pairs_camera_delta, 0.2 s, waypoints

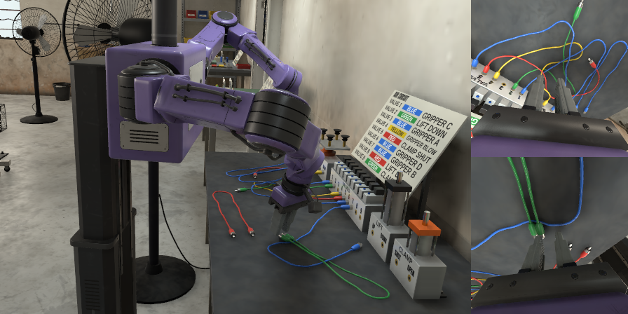R 114 179 1123, -22 85 49, -77 15 -62, 23. L 163 -43 1430, 1 94 33, -54 -28 79, 23. Base. Camera 541, 5 -95 -30

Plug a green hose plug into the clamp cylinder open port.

R: position x=+0 y=+7 z=+2 rotation rx=+0.1 ry=+0.1 rz=+0.0 | L: position x=+0 y=+0 z=+0 | base forward=+0 left=+0 turn_left=+0.0
